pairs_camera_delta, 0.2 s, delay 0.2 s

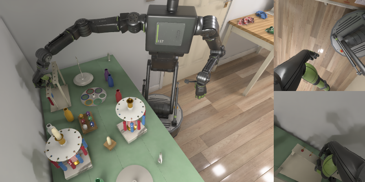R -572 -26 1040, 18 62 77, -91 40 -11, 3, tips 18 33 107, 18 58 108, 7 44 65, -10 41 57, -21 40 52. L 466 -11 1283, 18 -13 98, -12 -99 -11, 96, tips 15 12 123, 21 -106 124, 4 -106 125, -13 -107 122, -28 -104 102. Base. Camera 1630, -1 -69 -73

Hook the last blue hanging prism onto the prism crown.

R: position x=-1 y=-4 z=-5 grip=-3 thumb thumb_x=+0 thumb_y=+4 thumb_z=-2 index index_x=+1 index_y=-6 index_z=-2 middle middle_x=+0 middle_y=+1 middle_z=-1 ring ring_x=-1 ring_y=+1 ring_z=-2 little little_x=+0 little_y=+1 little_z=-1 | L: rotation rx=+0.1 ry=+0.0 rz=+0.0 | base forward=+0 left=+0 turn_left=+0.0
